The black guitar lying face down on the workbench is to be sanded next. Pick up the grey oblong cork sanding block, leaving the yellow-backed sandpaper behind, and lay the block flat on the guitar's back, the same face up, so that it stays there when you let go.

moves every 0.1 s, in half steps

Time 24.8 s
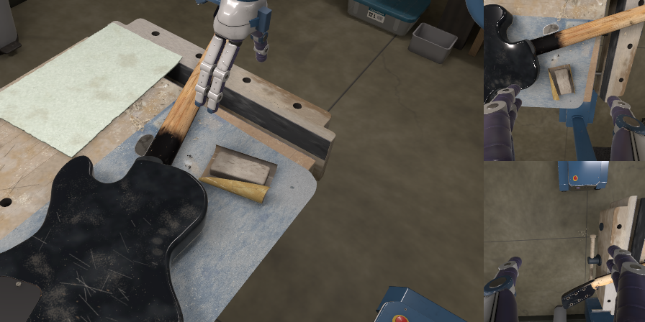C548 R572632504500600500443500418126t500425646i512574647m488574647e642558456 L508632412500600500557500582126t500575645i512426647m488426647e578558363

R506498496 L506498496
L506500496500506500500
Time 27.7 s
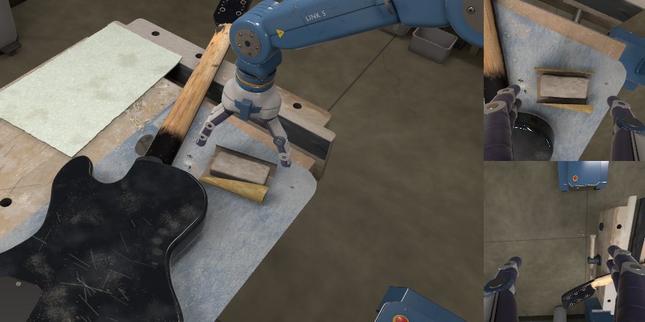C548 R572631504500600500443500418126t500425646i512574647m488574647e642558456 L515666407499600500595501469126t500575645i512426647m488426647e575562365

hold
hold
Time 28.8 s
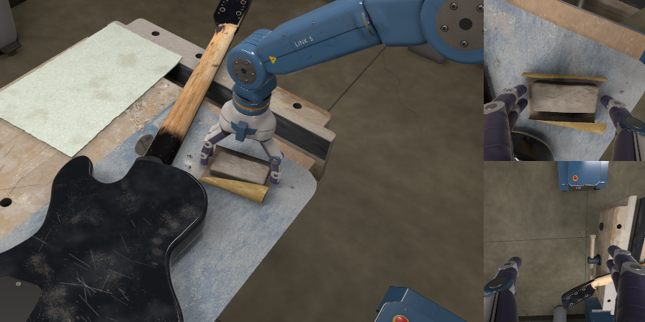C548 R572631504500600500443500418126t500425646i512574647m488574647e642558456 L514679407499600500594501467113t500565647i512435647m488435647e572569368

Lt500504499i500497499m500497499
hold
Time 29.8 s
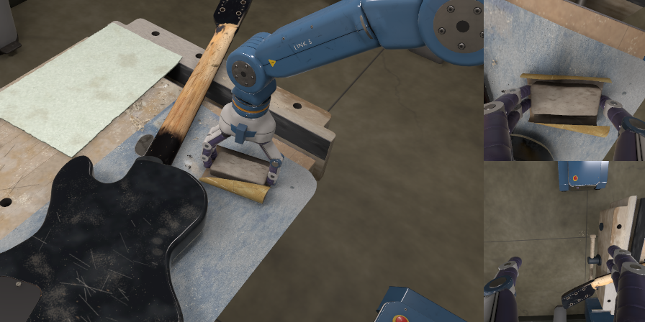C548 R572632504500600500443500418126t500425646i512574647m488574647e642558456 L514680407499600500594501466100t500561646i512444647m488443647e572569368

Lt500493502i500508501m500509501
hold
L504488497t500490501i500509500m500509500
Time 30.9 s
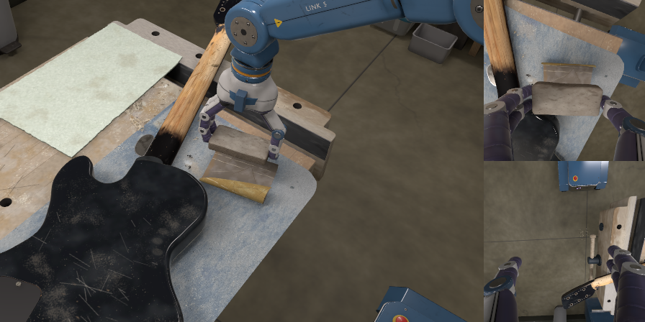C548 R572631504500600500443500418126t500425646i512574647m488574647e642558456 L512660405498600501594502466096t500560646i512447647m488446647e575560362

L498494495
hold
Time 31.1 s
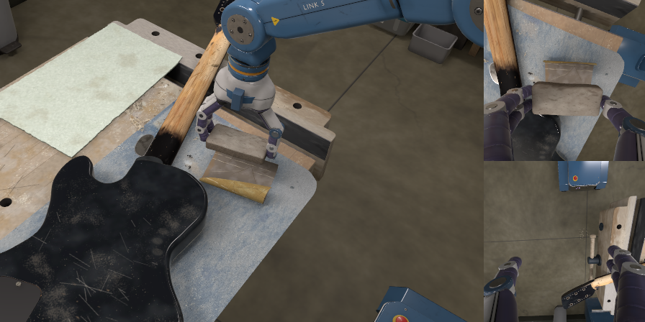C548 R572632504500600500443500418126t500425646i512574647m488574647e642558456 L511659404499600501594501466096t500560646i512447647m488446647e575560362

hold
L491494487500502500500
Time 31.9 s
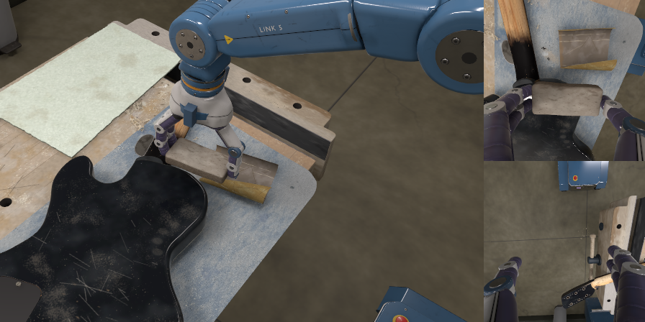C548 R572631504500600500443500418126t500425646i512574647m488574647e642558456 L493657390500600501590501457096t500560646i512447647m488446647e565567352

L445514436496510498500
L462528447497510496500
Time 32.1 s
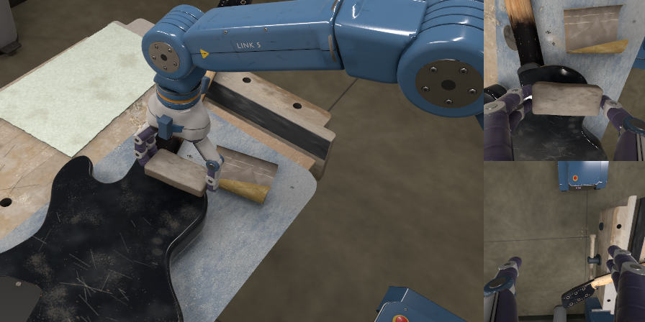C548 R572631504500600500443500418126t500425646i512574647m488574647e642558456 L487658384501600500589499454096t500560646i512447647m488446647e561573349

L474536458498508499500
L492540471
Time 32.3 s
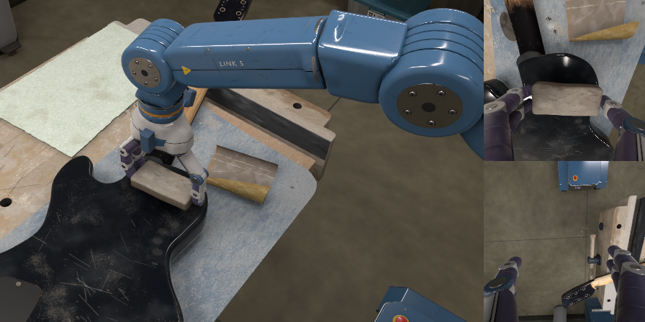C548 R572631504500600500443500418126t500425646i512574647m488574647e642558456 L482661380501600500587499451096t500560646i512447647m488446647e558578348

L506542480498502499500
L515534488
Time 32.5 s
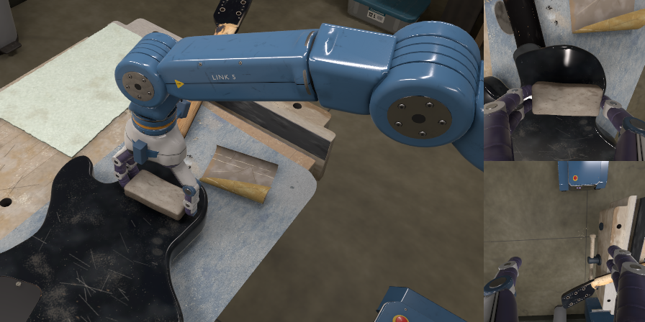C548 R572631504500600500443500418126t500425646i512574647m488574647e642558456 L480665379501600500587500450096t500560646i512447647m488446647e556581348

L521526490
L521516490
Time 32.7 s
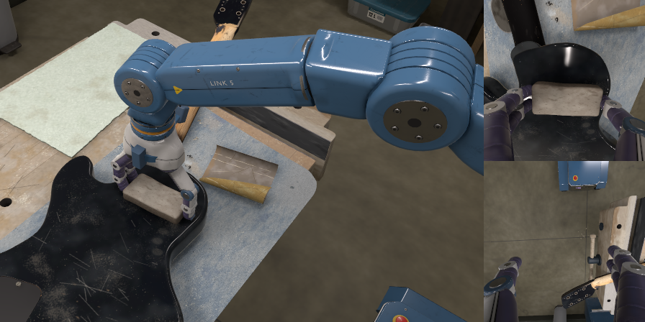C548 R572631504500600500443500418126t500425646i512574647m488574647e642558456 L480667379500600500587500450096t500560646i512447647m488446647e556582349

hold
hold
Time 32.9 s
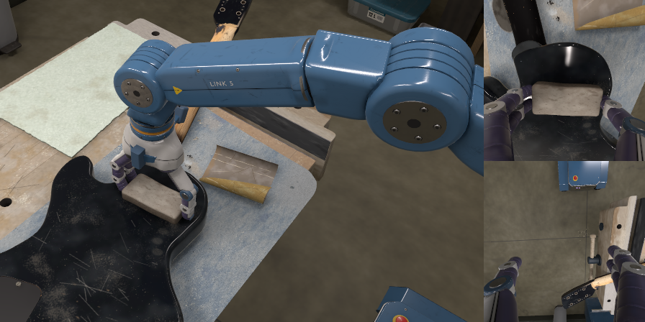C548 R572631504500600500443500418126t500425646i512574647m488574647e642558456 L479666379500600500587500450096t500560646i512447647m488447647e556582349

L525512490
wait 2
L528512490
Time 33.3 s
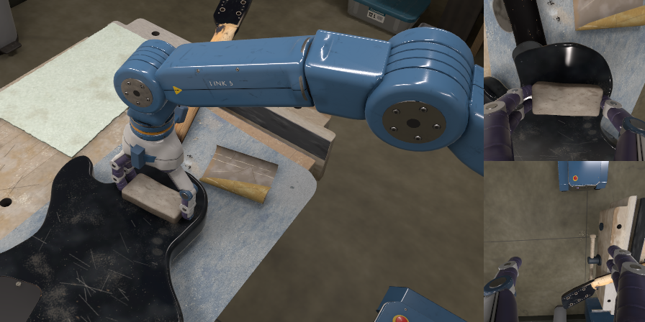C548 R572632504500600500443500418126t500425646i512574647m488574647e642558456 L479666379500600500587501450096t500560646i512447647m488447647e556582349

L528514490
hold
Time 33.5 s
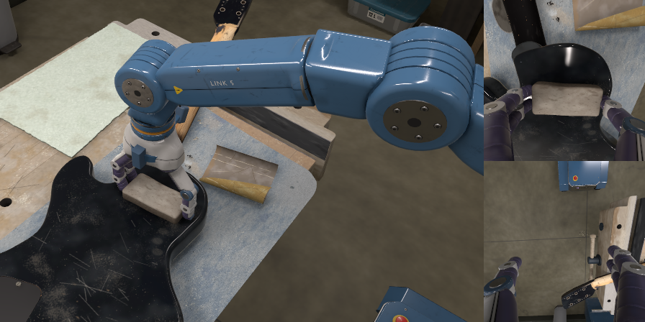C548 R572631504500600500443500418126t500425646i512574647m488574647e642558456 L480667379499600500587501450096t500560646i512447647m488446647e556582349

hold
Lt500491501i500505500m500506500
Lt500497500i500502500m500502500
Lt500501500i500499500m500499500
Lt500503500i500497500m500497500
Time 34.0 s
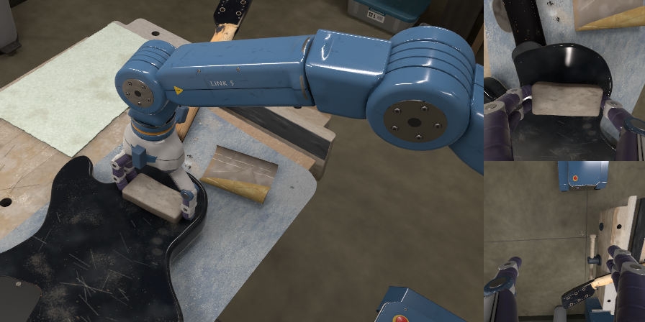C548 R572631504500600500443500418126t500425646i512574647m488574647e642558456 L480667379499600500587501450098t500561645i512446647m488445647e556582349

Lt500505500i500495500m500495500
Lt500510500i500486500m500487500
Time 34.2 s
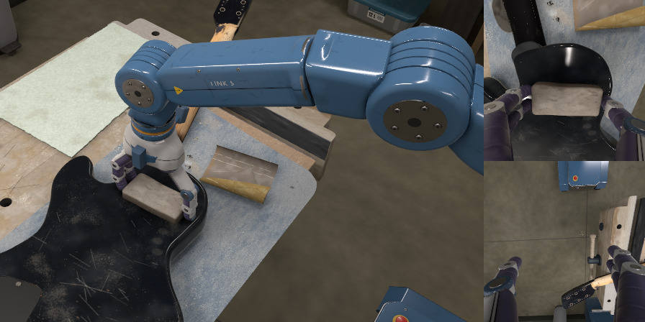C548 R572631504500600500443500418126t500425646i512574647m488574647e642558456 L480667379499600500587501450103t500564645i512444647m488443647e556582349

L526512489t500507500i500488500
Lt500503500
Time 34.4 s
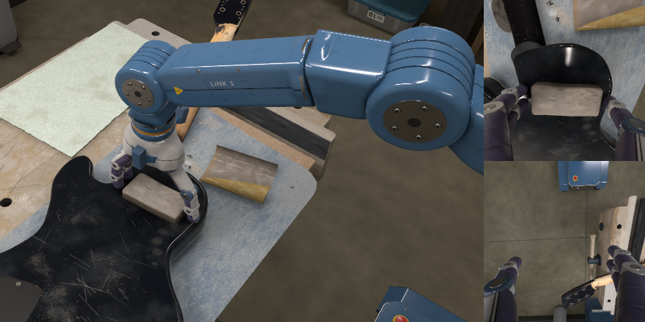C548 R572631504500600500443500418126t500425646i512574647m488574647e642558456 L480667379500600500587500450119t500571645i512434647m488434647e556582349

Lt500499500
hold
L523508489
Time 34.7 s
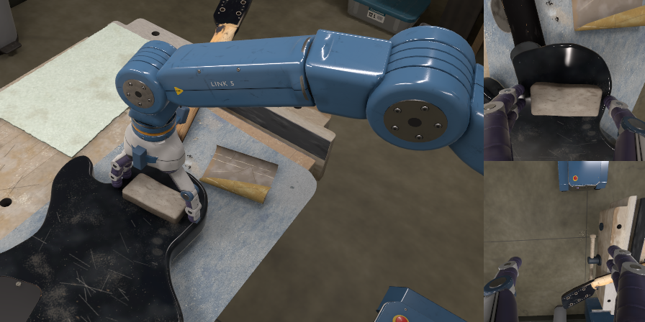C548 R572631504500600500443500418126t500425646i512574647m488574647e642558456 L480667379500600500587500450120t500570645i512432647m488432647e556582349

L523494489
L526476489
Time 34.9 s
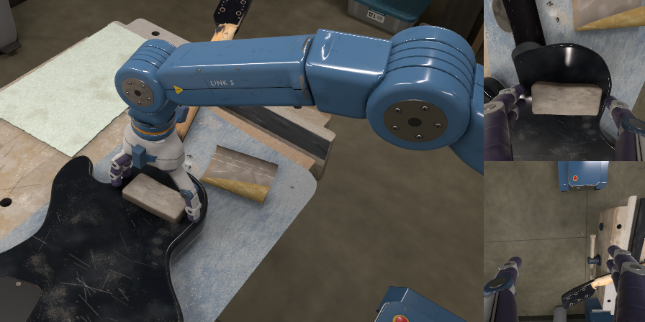C548 R572632504500600500443500418126t500425646i512574647m488574647e642558456 L480666379500600500587500450120t500570645i512432647m488432647e556582349

L533446488499500497500
L540422482499500497500
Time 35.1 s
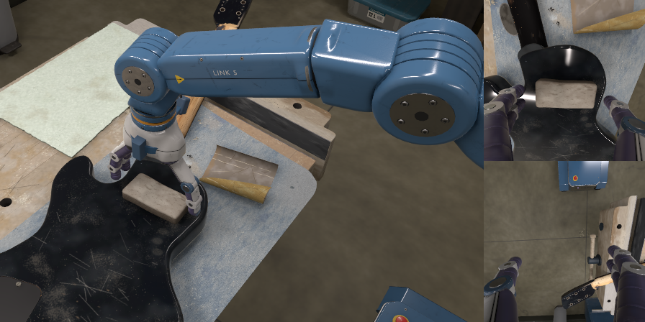C548 R572632504500600500443500418126t500425646i512574647m488574647e642558456 L480660379499600501587501450120t500570645i512432647m488432647e558577347

L548410480500498500500
L557420477
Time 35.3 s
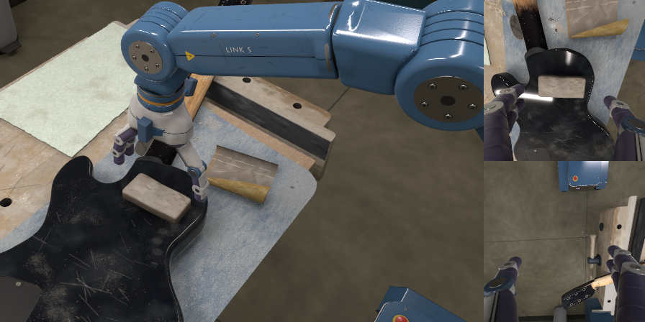C548 R572632504500600500443500418126t500425646i512574647m488574647e642558456 L483650378498600501587502450120t500570645i512432647m488432647e561569344

L556440479
L543464482497500496500
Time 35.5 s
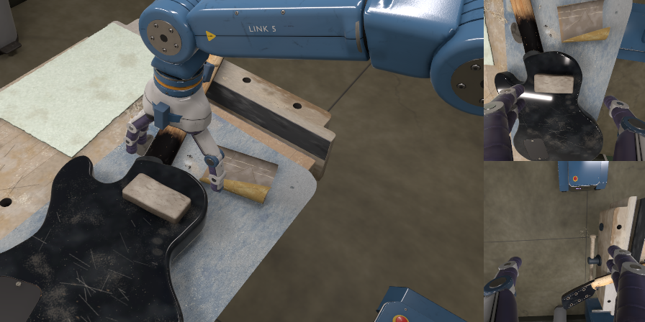C548 R572631504500600500443500418126t500425646i512574647m488574647e642558456 L489643376498600501587502451120t500570645i512432647m488432647e565562341

L522482489
hold
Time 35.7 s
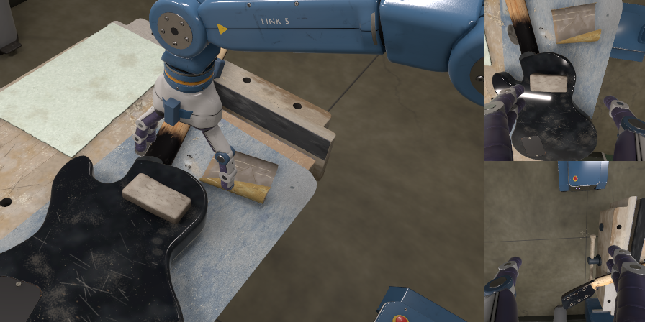C548 R572631504500600500443500418126t500425646i512574647m488574647e642558456 L491641376499600501587501450120t500570645i512432647m488432647e567559339

hold
L505498494
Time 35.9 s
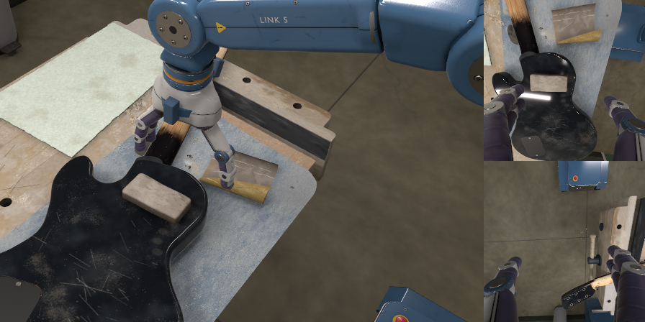C548 R572632504500600500443500418126t500425646i512574647m488574647e642558456 L491641376499600500587501450120t500570645i512432647m488432647e567560340

hold
hold
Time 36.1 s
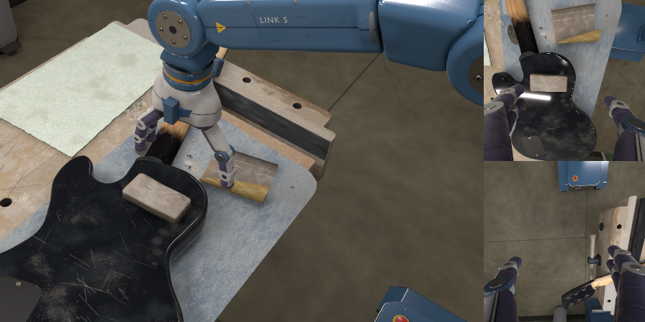C548 R572632504500600500443500418126t500425646i512574647m488574647e642558456 L491641376499600500587501450120t500570645i512432647m488432647e567559339

hold
hold
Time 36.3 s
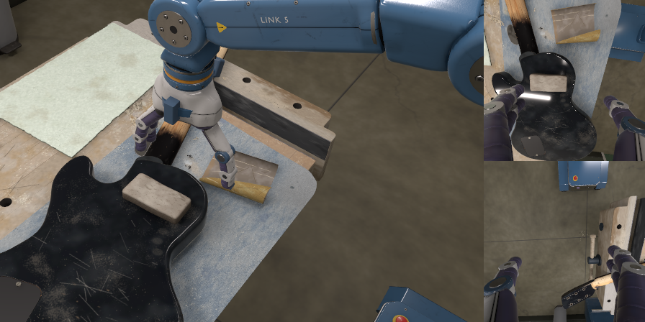C548 R572631504500600500443500418126t500425646i512574647m488574647e642558456 L491641376499600500587501450120t500570645i512432647m488432647e567559339

hold
hold
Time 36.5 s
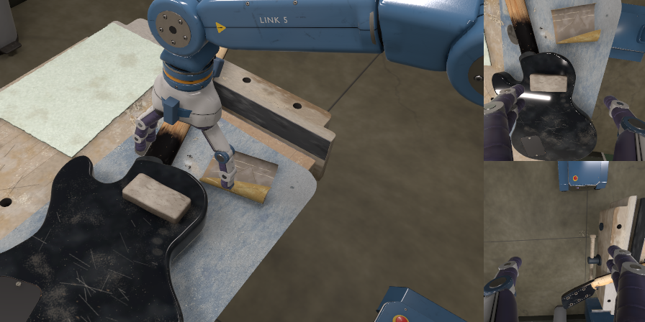C548 R572632504500600500443500418126t500425646i512574647m488574647e642558456 L491641376499600500587501450120t500570645i512432647m488432647e567559339

hold
hold
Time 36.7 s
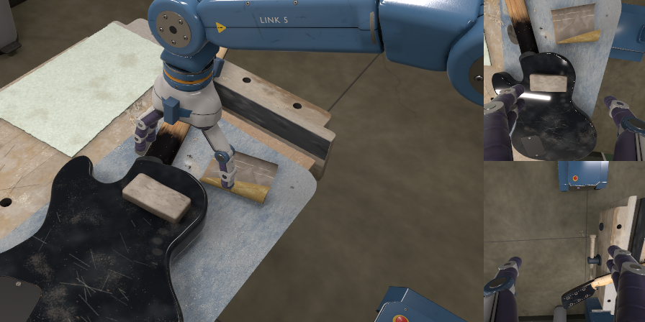C548 R572631504500600500443500418126t500425646i512574647m488574647e642558456 L491641376499600500587501450120t500570645i512432647m488432647e567559339

hold
hold
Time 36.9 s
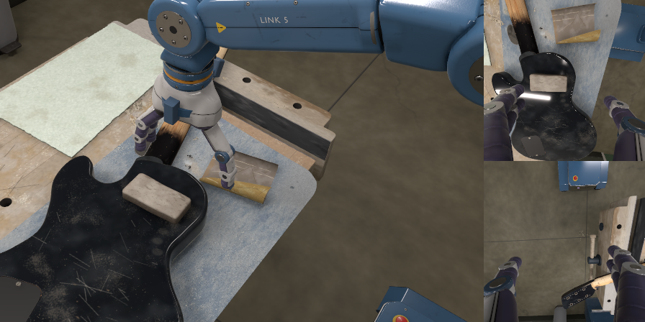C548 R572631504500600500443500418126t500425646i512574647m488574647e642558456 L491641376499600500587501450120t500570645i512432647m488432647e567559339

hold
hold
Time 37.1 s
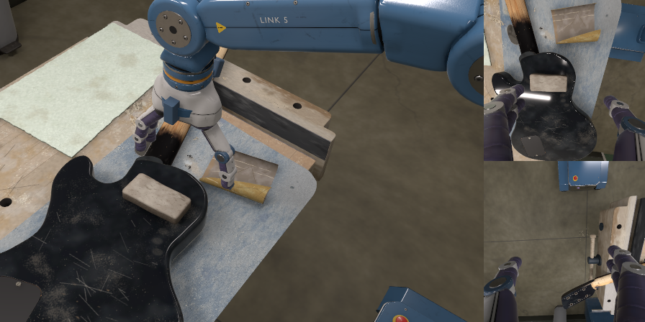C548 R572632504500600500443500418126t500425646i512574647m488574647e642558456 L491641376499600500587501450120t500570645i512432647m488432647e567559339

done
